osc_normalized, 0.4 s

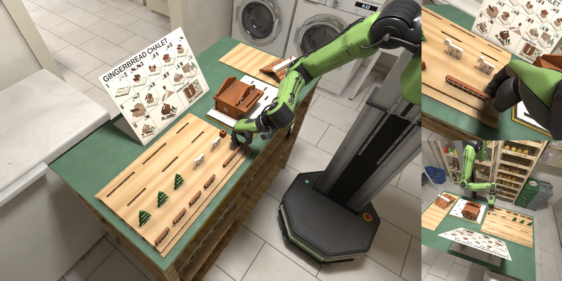R 383 -425 42, 17 0 -98, 2 -100 0, 7, tips 15 33 125, 24 55 125, 6 55 126, -10 40 66. Base. Camera 921 -127 836, -48 -39 -78, -62 78 -1

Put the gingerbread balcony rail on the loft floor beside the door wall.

[0.000, -0.001, 0.013, 0.000, 0.000, 0.000, 1.00, 0.009, 0.056, -0.017, -0.004, -0.012, -0.009, 0.000, -0.021, -0.010, 0.000, 0.001, -0.011, 0.000, 0.000, 0.000]
